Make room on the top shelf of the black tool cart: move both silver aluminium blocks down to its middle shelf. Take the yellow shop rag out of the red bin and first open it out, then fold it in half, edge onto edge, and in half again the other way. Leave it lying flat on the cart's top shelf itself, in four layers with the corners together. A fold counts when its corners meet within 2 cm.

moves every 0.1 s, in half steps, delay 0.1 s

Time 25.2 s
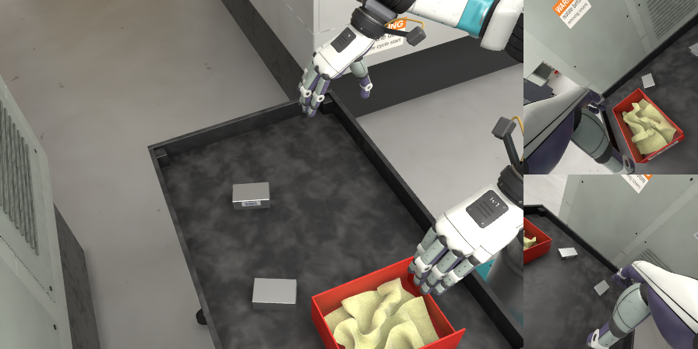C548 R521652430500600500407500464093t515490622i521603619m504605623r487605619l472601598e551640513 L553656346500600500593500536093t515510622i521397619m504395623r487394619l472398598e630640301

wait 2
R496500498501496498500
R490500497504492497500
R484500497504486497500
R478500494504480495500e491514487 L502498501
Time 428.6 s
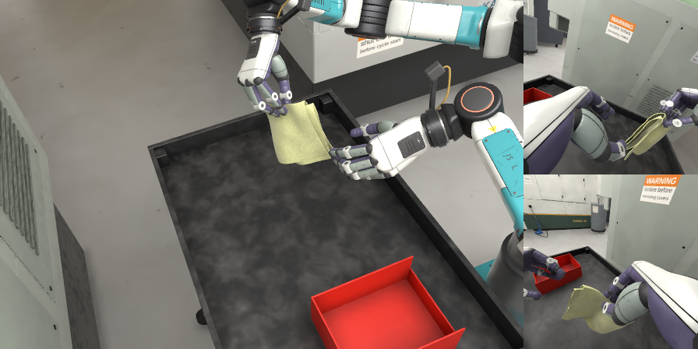C548 R496655430540586468437500422003t515538622i522554621m504558622r487553620l473552607e547656507 L524659408432550554562500578050t515485622i521420623m504420623r487419619l472418606e595650325

hold
L494510513501500503500t500501500i500498500m500499500r500499500l500499500
L488522525503500504500
L482528531503500504500i500499500
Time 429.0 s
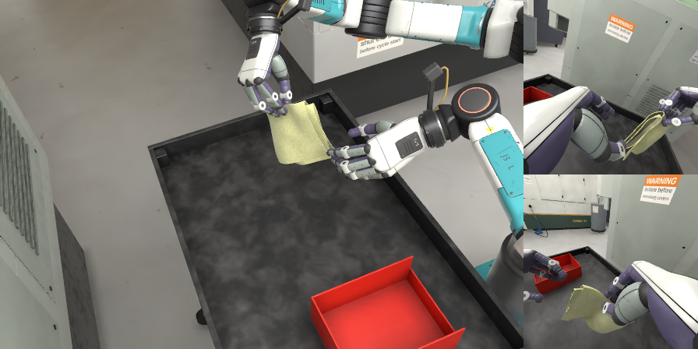C548 R496655430540586469437500422003t515538622i522554621m504558622r487553620l473552607e547656507 L522661411432548555562500578051t515486622i521419623m504420623r487419619l472418606e593653328

L482528531503500504500
L486526529503500504500e483542530
L489522523503500504500e488542521
L493512514
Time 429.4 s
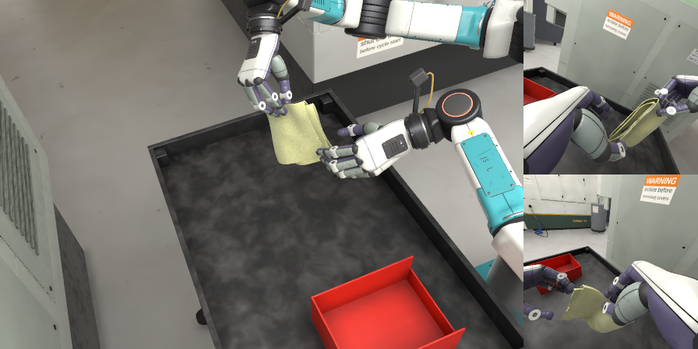C548 R496655430540586469437500422003t515538622i522554621m504558622r487553620l473552607e547656506 L519667417431546556562500578052t515486622i521419623m504419623r487419619l472417606e589660333

hold
hold
hold
hold
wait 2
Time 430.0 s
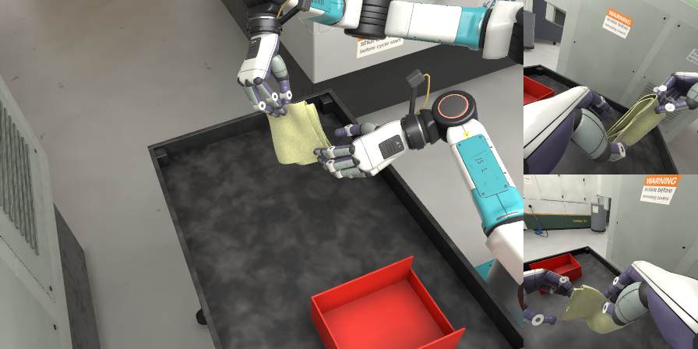C548 R496655430540586469437500422003t515538622i522554621m504558622r487553620l473552607e547656506 L518668418430545556562500578052t515486622i521419623m504419623r487419619l472417606e589661334

L491510509t500497500i500503500m500503500r500503500l500503501
L480520517i500502500m500501500r500504500
L477522520t500492499i500504500m500502500
L482520518t500499500i500502500m500502500
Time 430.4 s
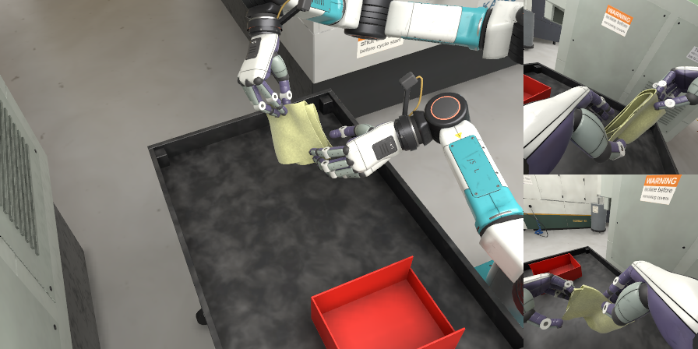C548 R496655430540586469437500422003t515538622i522554621m504558622r487553620l473552607e547657506 L515671421430545556562500578046t515482622i521421623m504421623r487422620l472420607e587663337

L491512509t500499500i500502500
Lt500494499i500505500m500503500
Lt500501500i501500500m501500500
L502498501t500501500i500501500m500502500r500502500l500502500
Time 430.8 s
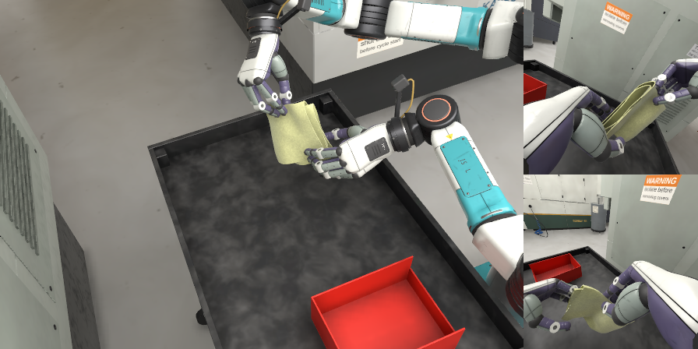C548 R496655430540586469437500422003t515538622i522554621m504558622r487553620l473552607e547656506 L513673422430545556562500578039t515478621i521425623m504424623r487422620l472420607e587664339

Lt500499501i500503500m500505500r500505500l501505501
Lt500496500i500505500r500505500
Li500505500m500505500r500505500l500506501
Lt500496500i500505500m500505500r500505500l500506500
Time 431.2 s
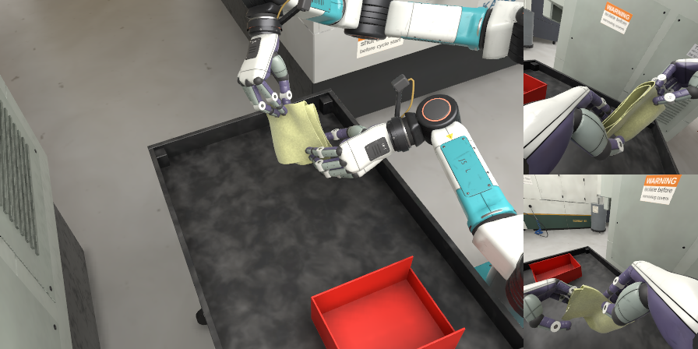C548 R496655430540586469437500422003t515538622i522554621m504558622r487553620l473552607e547656506 L513673422430545556562500578033t515477622i521429623m504429623r487428620l473426608e587664339

Lt500496500i500505500m500505500r500505500l500504500
Li500505500m500505500r500505500l500503500
Lt499496500i500506500m500505500r500505500l500505500
Lt499496500i500506499m500505500r500505500l500505500
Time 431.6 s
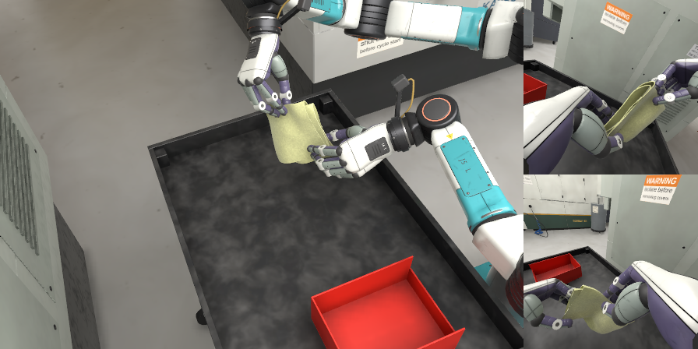C548 R496655430540586469437500422003t515538622i522554621m504558622r487553620l473552607e547656506 L513673422430545556562500578023t515473622i521435623m504435623r487434620l472432608e587664339

Lt500496500i500505499m500505500r500505500l500505500
Lt500495500i500504499m500505500r500505500l500505500
Lt500495500i500501500m500505500r500505500l500505500
Lt500495500m500505500r500505500l500506500
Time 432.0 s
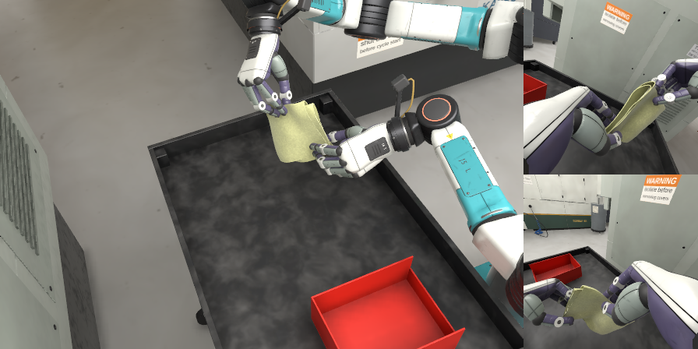C548 R496655430540586469437500422003t515538622i522554621m504558622r487553620l473552607e547656506 L513673422430545556562500578012t515468622i521441622m504442623r487440620l472438608e587664339

Lt500495500m500505500r500505500l500506500
Lt500495500i500502500m500505500r500505500l500505499
Lt500495500i500504499m500506500r500506500l500505499
Lt500495500i500505499m500506500r500506500
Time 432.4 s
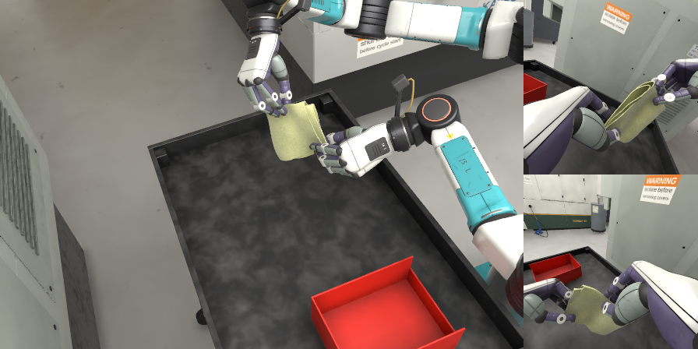C548 R496655430540586469437500422003t515538622i522554621m504558622r487553620l473552607e547656506 L513673422430545556562500578005t515463623i521441622m504446624r487447620l472445607e587664339

Lt500494499m500506499r500506500l501500500
Lt500497499
Li500505499
hold
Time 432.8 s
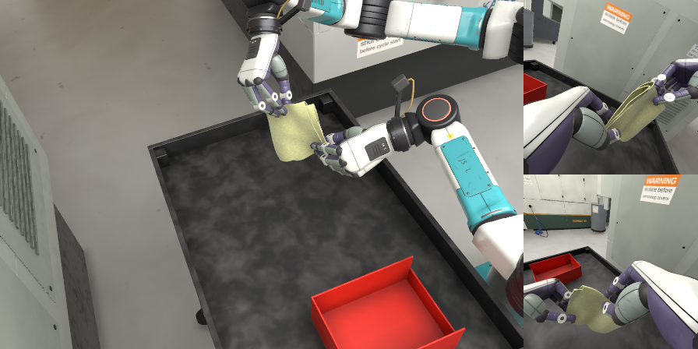C548 R496655430540586469437500422003t515538622i522554621m504558622r487553620l473552607e547656506 L513673422430545556562500578004t514465623i521445621m503448625r487453620l473445607e587664339

Li500505499l500501500
Li500505498
hold
Ll500504499
Li499495501
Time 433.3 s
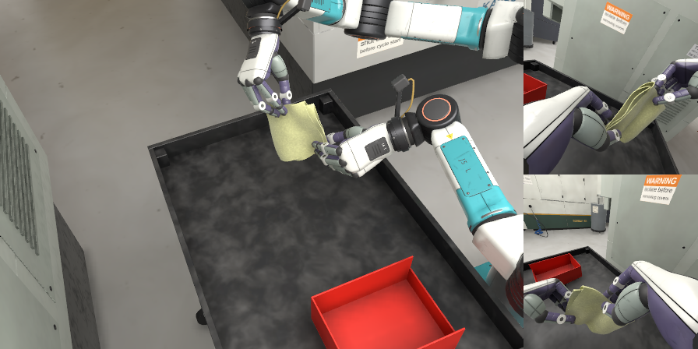C548 R496655430540586469437500422003t515538622i522554621m504558622r487553620l473552607e547656506 L513673422430545556562500578004t514466623i522446620m503448625r487453620l473447607e587664339

Li499494502
hold
hold
Li500502500
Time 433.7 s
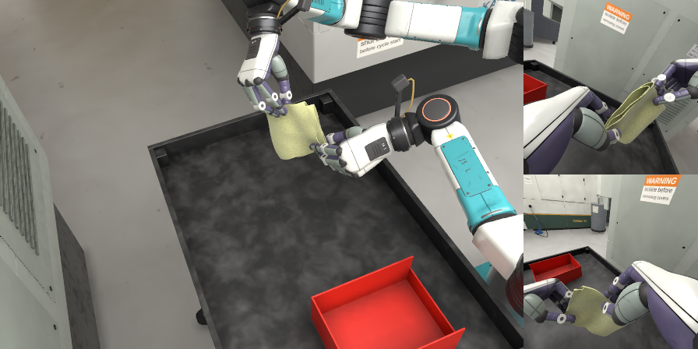C548 R496655430540586469437500422003t515538622i522554621m504558622r487553620l473552607e547656506 L513673422430545556562500578005t515465623i521440622m503449624r487453620l473450606e587664339

Li500504499
Li500504499
Li500504499
Li500502500
hold
Li500503499
Li500504499
hold
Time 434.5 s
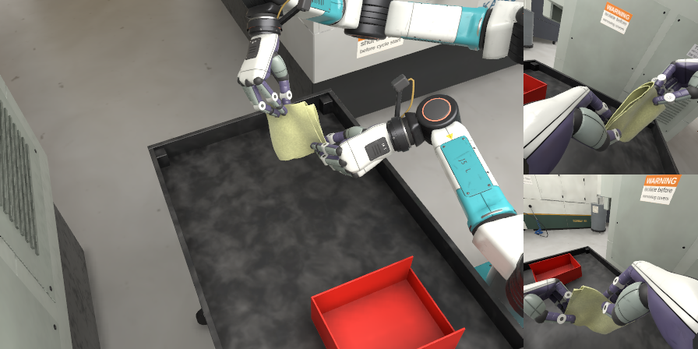C548 R496655430540586469437500422003t515538622i522554621m504558622r487553620l473552607e547656506 L513673422430545556562500578004t515465623i521444621m503449624r487453620l473450606e587664339

Li500502500
Li500504499
Li500505499
hold
Li500505499
hold
Li500505498
Lt501492497i499502499m501504498
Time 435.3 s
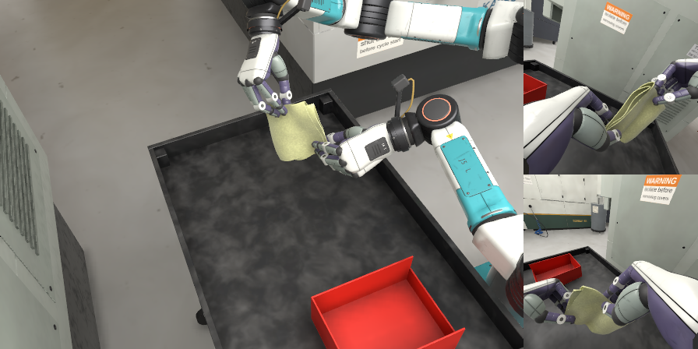C548 R496655430540586469437500422003t515538622i522554621m504558622r487553620l473552607e547656506 L513673422430545556562500578004t515466623i522447621m503449624r487453620l473450606e587664339

Lt501486495i499505498m501506497
Lt502481493i499508498m501508497
Lt502479492i499509497m501508496
Li499509497
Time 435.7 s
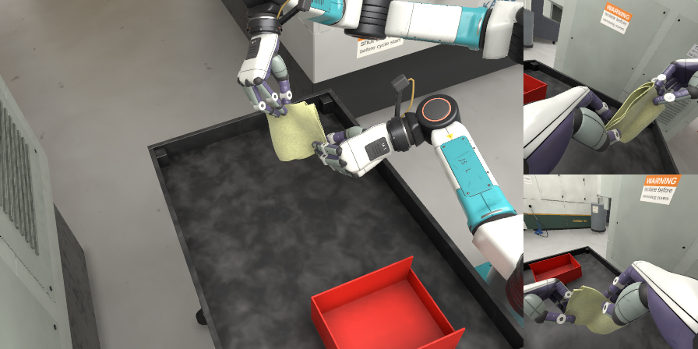C548 R496655430540586469437500422003t515538622i522554621m504558622r487553620l473552607e547656506 L513673422430545556562500578003t515465623i521446621m504449625r487453620l473450606e587664339

hold
hold
hold
hold
R499502502500500504500 L495502497495506502500
